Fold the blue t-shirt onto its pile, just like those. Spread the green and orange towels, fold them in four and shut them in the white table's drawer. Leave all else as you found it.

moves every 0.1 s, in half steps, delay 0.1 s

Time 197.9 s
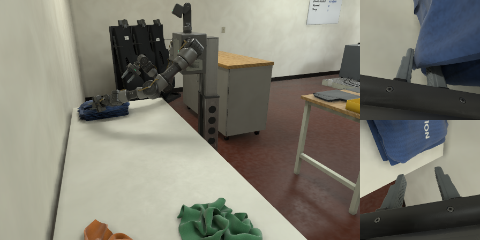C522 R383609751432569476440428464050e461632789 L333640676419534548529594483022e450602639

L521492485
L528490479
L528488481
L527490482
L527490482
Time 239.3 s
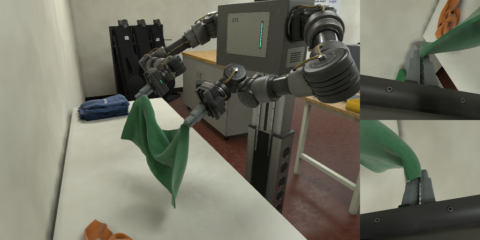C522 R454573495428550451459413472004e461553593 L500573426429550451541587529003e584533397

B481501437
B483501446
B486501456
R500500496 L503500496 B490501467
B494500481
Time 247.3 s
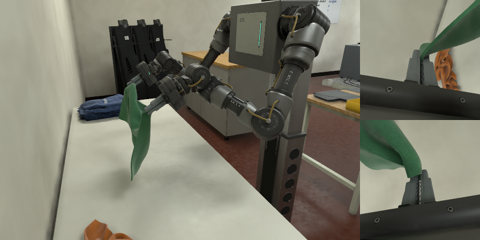C522 R432573549418550471453413483004e516586619 L467573453419551471548586517003e570584447

R450504503e493500468 L454504485e479510556
R449502501e488494472 L452504486e475500544
R453502501e485492479 L458502488e474494533
R471502501e490494489 L474500493e482496518
Re496498497 Le492498506
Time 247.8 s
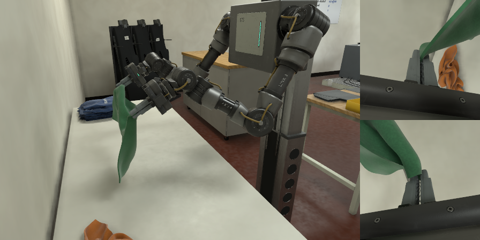C522 R419575549418550471453413483004e514585611 L455575449419550471547586517003e565587461

hold
hold
hold
hold
hold
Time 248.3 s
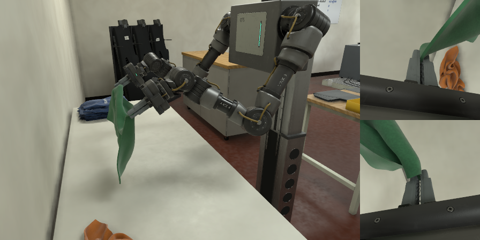C522 R418575549418550471453413483004e514585610 L454574449419550471547587517003e564587462

hold
hold
hold
hold
hold
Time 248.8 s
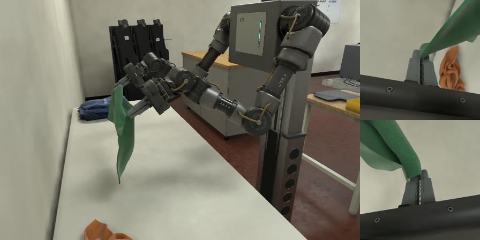C522 R418575549418550471453413483004e514585610 L454575449419550471547587517003e564587462

hold
hold
hold
hold
hold
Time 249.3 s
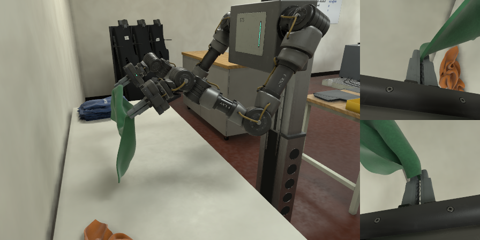C522 R418575549418550471453413483004e514585610 L454575449419550471547587517003e564587462

hold
hold
hold
hold
hold
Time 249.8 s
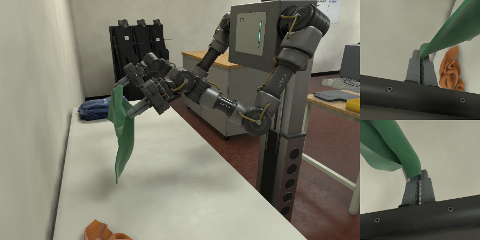C522 R418575549418550471453413483004e514585610 L454575449419550471547587517003e564587462

hold
hold
hold
hold
hold
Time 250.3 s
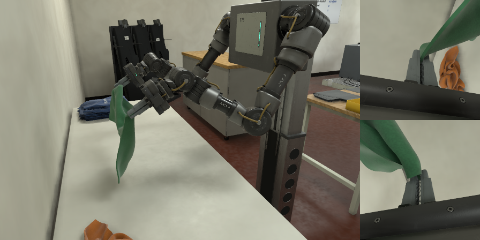C522 R418575549418550471453413483004e514585610 L454575449419550471547587517003e564587462

hold
hold
hold
hold
hold
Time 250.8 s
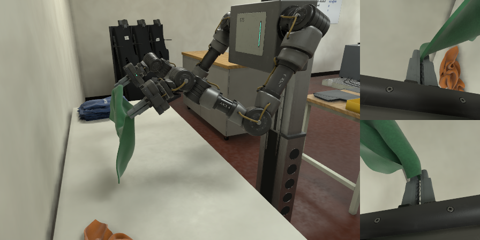C522 R418575549418550471453413483004e514585610 L454575449419550471547587517003e564587462

hold
hold
hold
hold
hold
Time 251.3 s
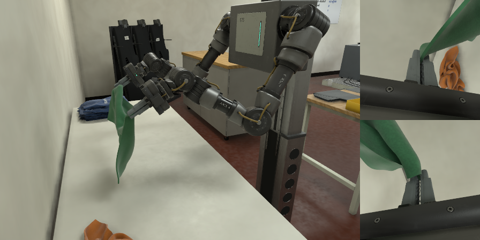C522 R418575549418550471453413483004e514585610 L454575449419550471547587517003e564587462

hold
hold
hold
hold
hold
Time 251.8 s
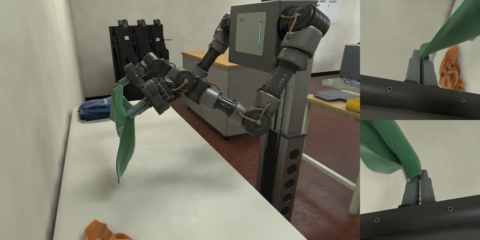C522 R418575549418550471453413483004e514585610 L454575449419550471547587517003e564587462

hold
hold
hold
hold
hold
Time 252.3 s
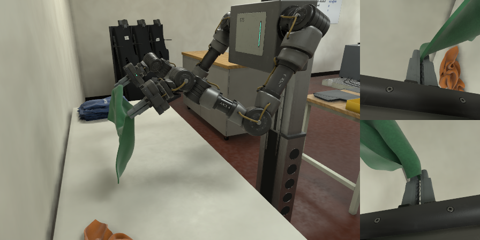C522 R418575549418550471453413483004e514585610 L454575449419550471547587517003e564587462

hold
hold
hold
R501500502 L502502499
R503506510 L509508495
R505514515 L516514492
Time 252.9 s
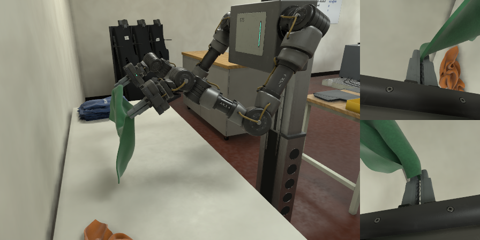C522 R418575549418550471453413483004e514585610 L454575449419550471547587517003e564587462

R507516519 L519518488
R510518520 L520518490
R523526518 L529528499
R536536518501500497500 L538538508501500497500
R545544518 L545544513
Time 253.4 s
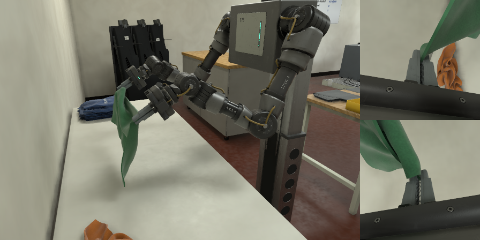C522 R421580554418550471453413483004e518588615 L459580447419550471547587517003e571590463

R545542518501500497500 L547544512501500497500
R547542517501500497500 L546544515501500497500
R548542514500500496500 L546544515500500496500e547516503
R546542515 L544540516500500496500
R544544516501500497500 L545540518
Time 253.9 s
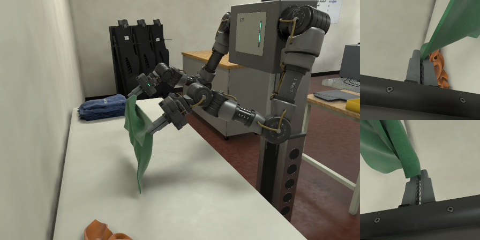C522 R433591558420552472451415482004e529592624 L471592450420553471549585518003e584595463

R542544517501500497500 L545542518501500497500
R542544517501500497500e542510521 L547546517
R543546514501500497500 L546544515501500497500
R545546513501500497500 L547542517502500495500
R546544515503502496500 L547540517
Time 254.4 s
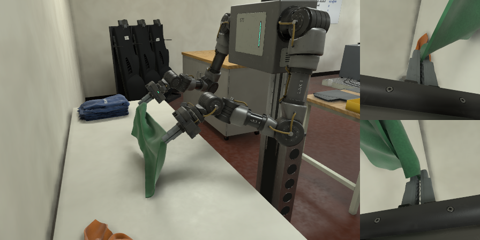C522 R444603562421554472449416482004e540594631 L483603455421554472551584519003e597599464

R545544518 L547542517501500497500
R545542518501500497500 L544542516501500497500
R548542518500500496500 L546544515
R548544516 L547544517500500496500
R548546516503500496500 L549546517
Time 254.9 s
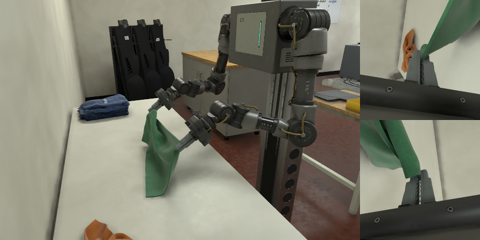C522 R456614567422557473447418481004e551595637 L495614459423557472553582520003e610600466

R548548518503500496500 L549548517503500496500
R546546519500500496500 L547548517503500496500
R548546518500500496500 L547548517500500496500
R549546517 L547548517500500496500
R548546516503500496500 L547548517
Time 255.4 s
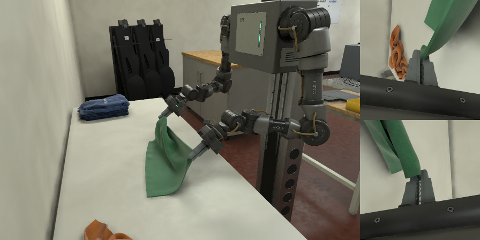C522 R468627571424559473444420480004e563594642 L507626464425560473556580521003e623599469

R545546513 L545548518503500496500
R546548515503502496500 L547548517
R548548516500500496500 L547546517503500496500
R549546517500500496500 L549546517500500496500
R548546518 L548546520500500496500
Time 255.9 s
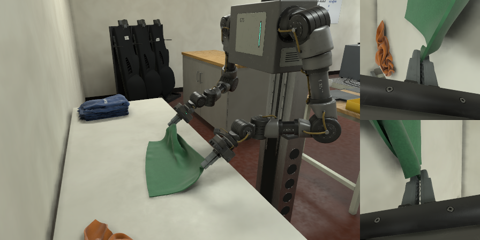C522 R481639576426562474442421479004e573593645 L520639468426562473558578522003e634598470

R548546518503500496500 L548548520
R546544515502500495500 L547546517503500496500
R538534512 L539536511502500495500
R529524508501500497500 L530524510
R522518509503500496500 L522518507501500497500
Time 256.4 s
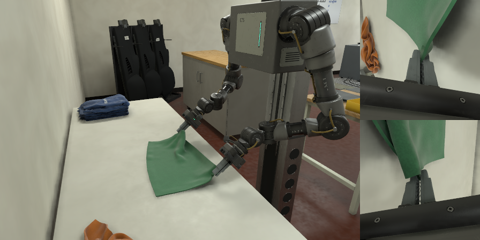C522 R493650580428564474440423478004e581591647 L532651473428565474561576523003e642595473

R521516510502500495500 L522518507502500495500
R521516510502500495500 L522516507
R520518508 L522516507503500496500
R522518507501500497500 L522516507503500496500
R522516507500500496500 L520514508
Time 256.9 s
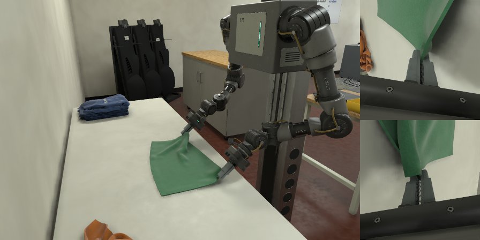C522 R498655582430567475437425477004e584590649 L538655475430567475563574524003e645594474

R514510506 L514510506501500497500
hold
R500500500502500499500 L500500500
hold
hold
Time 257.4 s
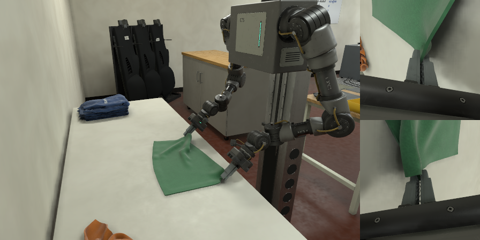C522 R501657583431568475436427477004e586589649 L540657476431568475564573524003e647594474

hold
R505500502500500500514 L505500502500500500514
R509500504500500500520 L510500502500500500521
R512500505 L511500503
R511500503 L511500503
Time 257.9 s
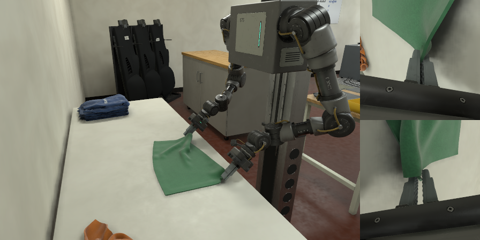C522 R502657584431568476436427477016e586589649 L541657476431568475564573524009e647593474

R507498501 L506498504
R504498503 L504496500
R501498515 L508494489
R500496527501500497500 L518494477501500497500
R502494535 L524496472
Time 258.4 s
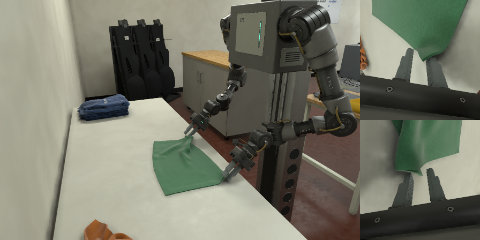C522 R504657585431568476436427477024e587588651 L543656476431568475564573524024e649592474

R500494536501500497504 L524496472501500497504
R500494536501500497500 L521496471501500497500
R497492533500500496500 L519494470500502496500
R489478531503500492500 L510480466503500492500
R479464524505500488506 L497464463505500488506
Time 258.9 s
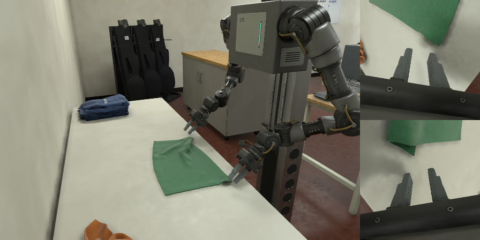C522 R504655594433570476434429476028e586583659 L549655468434571476566571524028e654589466

R470458524506500486500 L492458462506500486500
R467458524505500484500 L492458462505500484500
R468456525505500484500 L491458464505500484500
R473460523504500487500 L491460469504500487500
R483474515503500492500 L496474479503500492500
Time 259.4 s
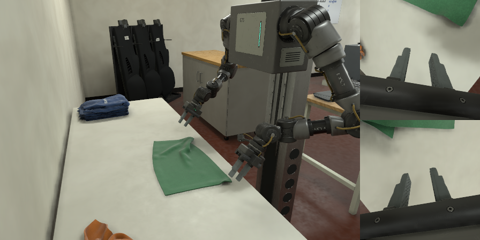C522 R497645601443579480425439473034e574576670 L548645459443580479575561528034e652586453

L500490491
R500498500
hold
R500500500499500498500 L496498505500502500500
R499502498497500495500 L476496528500508500500
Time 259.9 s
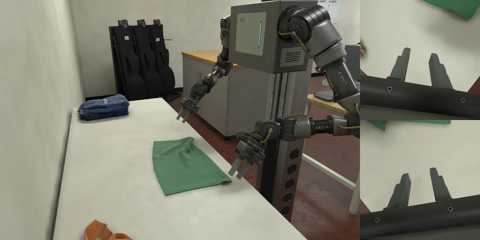C522 R495641603445581481423442472034e568573674 L548642456446582480577558528034e651584448

R501504497493500490500 L457492551501514502496
R504504498491498487500 L447488563501516502500
R504504498490498485500 L445488564499516503500
R504504498490500485500 L445488564499516503500
R505504497491500487495 L445488564499518503496
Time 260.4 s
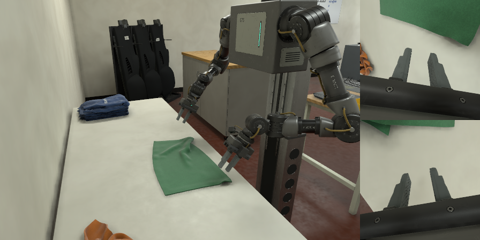C522 R495642602453585476419447475034e561570677 L537639468443581487579559520030e642591455

R505502497491498487500 L444486562501518502500
R505504497490498485500 L445486564501516502500
R504504498490498485500 L446488566499516503500
R504502498491500487500 L446490566499518503496
R504502498491500487500 L445488564501518502500
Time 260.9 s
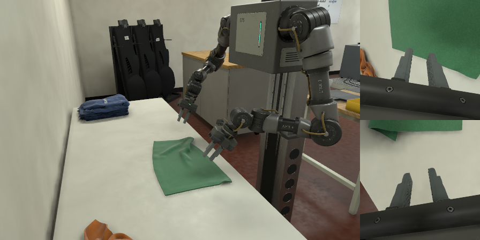C522 R496643602463587469413455479029e553566679 L524636483440580494580560509026e628598463

R504502498491498487500 L444486562501516502500e444512535
R504502498491498487500 L443486565501516502500
R505504497490500485496 L444490567501518502495
R506508495492500484500 L450506570499520503500
R505510493495500485500 L458520575500520504500
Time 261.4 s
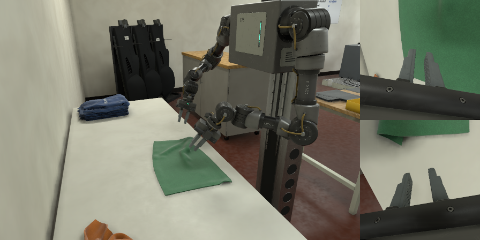C522 R498644601475588461408466482027e548563680 L508633502439579505579561495017e612601471

R506510490495500485500 L461528583502520504500e464504548
R509510491496500484500 L460528584502520504493e461502551
R507512492495498482500 L461528583502520504500
R505514493495498482500 L460530585502520504500
R507512492496500484500 L461530583501520502500
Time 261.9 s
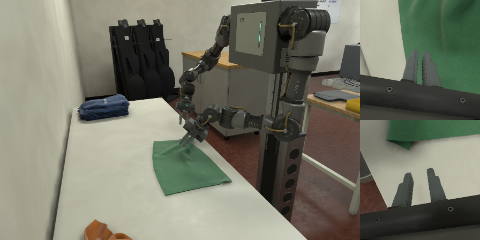C522 R499647599488589456404479483025e543565677 L496640523438577516574564481009e601601483

R509510491495500485500 L463528577501518502500
R506506495497500490500 L478518549501512502500e458492501
L494506519e465492462
Le465492439
Le460488439
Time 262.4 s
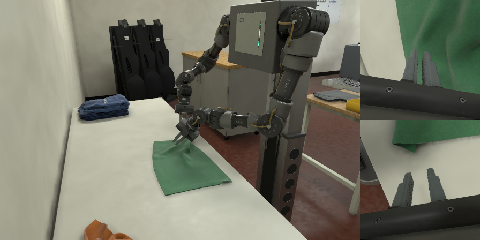C522 R501649598497589454402488483025e540567675 L489645538439576524571565472009e589599485

R499500498499500498495 L497504504502502499491e458486449
R501504497498500492500 L484514535503508501500e453484491
R504510494496500488500 L471526566501516502500e450484534
R505512493495500485500 L463532582501520502500
R505512493495500485500 L463530577502520504500
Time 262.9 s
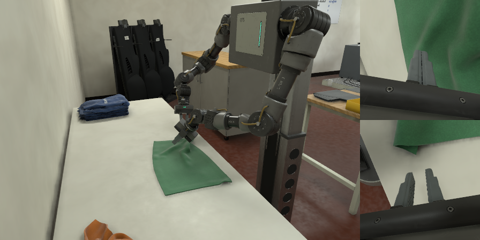C522 R501650597501588453402492483020e539568673 L486648545440575528568566469000e577595479

R502506495497500490500 L477518548
hold
L502498499500502500500
R504498498
hold
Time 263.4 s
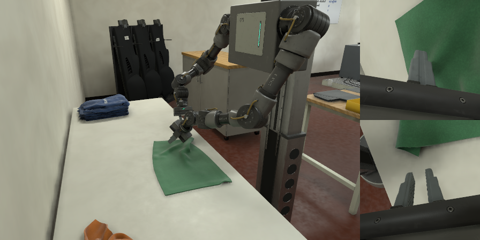C522 R501651596508587451401499484020e536569671 L481652555442574534564567463000e570592488

R500502500500500500493 L498502501
R499510489 L496506502
R503516479 L496506502
R504512482 L498504501e489496497
Le482492487
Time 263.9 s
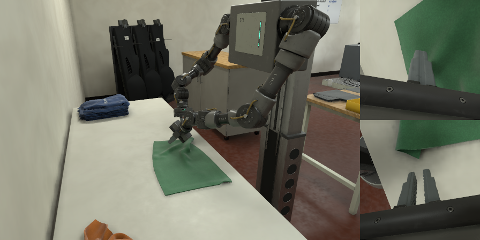C522 R502653594508587450401499483013e536571669 L480653556442574534564567463000e569592488

R499500498500500500495 L500502500e478490484
R502506490 L498506501e483492493
R503516480500500500493 L496508505
R504520473 L495510507
R503518471 L496510505
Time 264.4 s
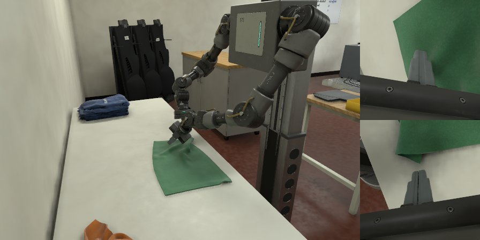C522 R502655592508587451401499483000e537573667 L480654556442574534564567463000e565590486

R506514472 L496506502
R509508473
R510506475
R508506476
R507506483 L503504501
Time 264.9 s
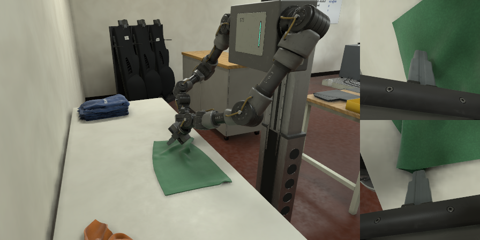C522 R504659584508587451401499483000e537577662 L479656557442574534564567463000e564590488

R503506492 L502510499
R502508499 L500512500
R500508500 L500510500
R502508499 L500510500
R502506499 L501510497e493496499
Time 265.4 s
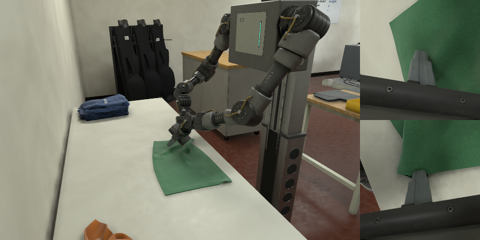C522 R505660582508587451401499484000e537579660 L479658557442574534564567463000e564589489

R502506499 L501508497e492496497
hold
hold
hold
R500506500 L500502500
L500506500
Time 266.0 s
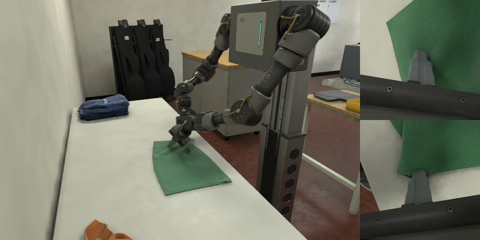C522 R505661581507587450401499484000e537579660 L479659557442574534564567463000e563589489

L500508500
L498506501e494496501
Le493496499
L500504500
hold
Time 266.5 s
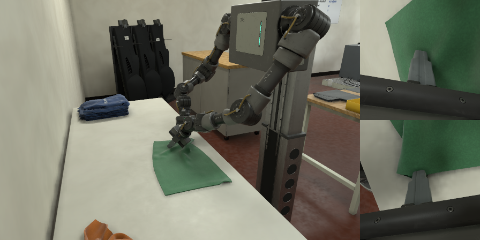C522 R505661581507586450401499483000e537579660 L479660557442574534564567463000e563588489

hold
R502506504 L490504498
R505506509 L481504494
R506506512 L476504492
R507506514 L476504492e477486503
R507506514 L478504491e474484502
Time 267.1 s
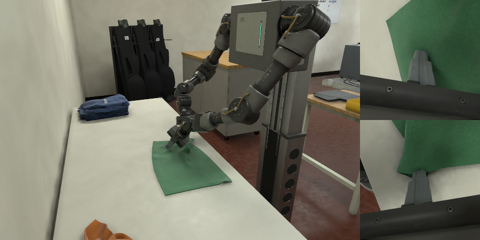C522 R505661582507586450401499484000e538579661 L476660556442574534564568463000e560587490

R505506513 L476502488e474484502
R505506513 L476504488e476482506
R505504515 L475504490e475482508
R505506515 L476502492e476482510
R505506515 L478502491e478482509
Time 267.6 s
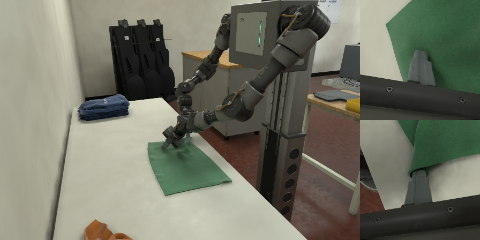C522 R507661585507586450401499484000e539577663 L470660554442574534564568463000e554583491

L486502494e486488507
Le493496504
L497502499
hold
R502504504
R500498509
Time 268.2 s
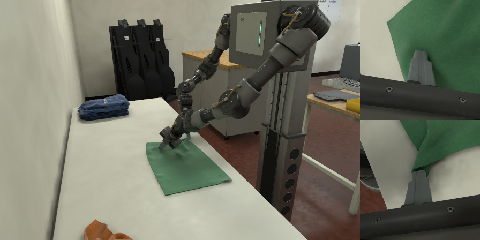C522 R507661587507586450401499484000e540577664 L467660553442574534564567463000e551580492

R498488514
R495482516
R494482514
R496488509
Le488492499
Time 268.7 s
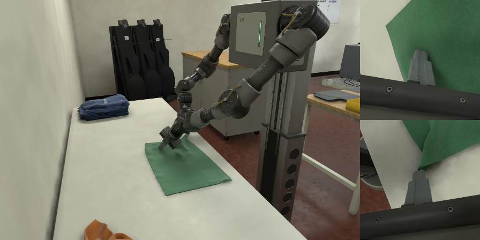C522 R506658590507587451401499484000e539574667 L467660553442574534564567463000e551580492

R498500501500500500514
R496496506500500500507 L496504500
R494490514 L493504499
R496492513 L493504499e489492505
Le487490500
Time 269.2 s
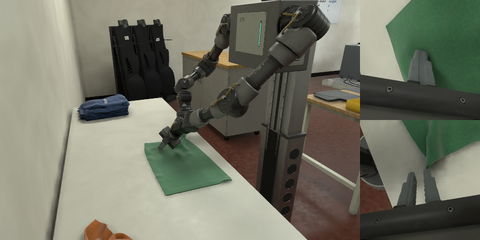C522 R506656592507587451401499484010e539572668 L466660553442574534564567463000e549579492

R499500498500500500506
R496496505 L497502499
R495490512 L493504499
R495490512 L493504499e488488513
R496496506 Le485484505
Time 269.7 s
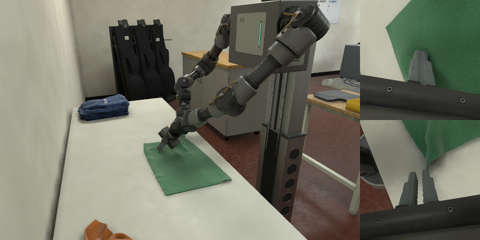C522 R505655594507587451401499484010e538571670 L465660552442574534564567463000e547577492

Le485484501
Le486486503
R498500501502500499505 Le487486505
R496494509 L495504498
R493490517500500500510 L490504498
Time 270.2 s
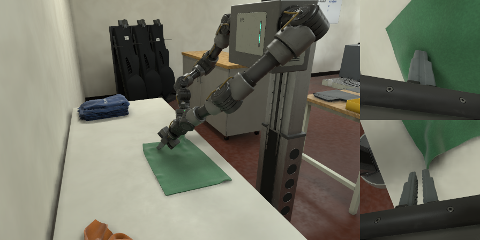C522 R504654595507587451401499484010e538570670 L465660553442574534564568463000e544573493

R490486521
R491488518
R494492510 L499504498
hold
hold
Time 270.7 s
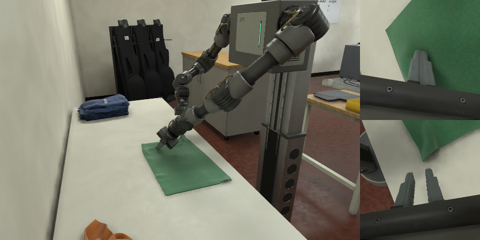C522 R503651599507587451401499484020e537567673 L464660552442574534564567463000e543572494

R500502496499500498493
R502506477
R503512458500500500489 L500506496
R505514448 L502508495
R507514447499500498494 L504508494497500499500
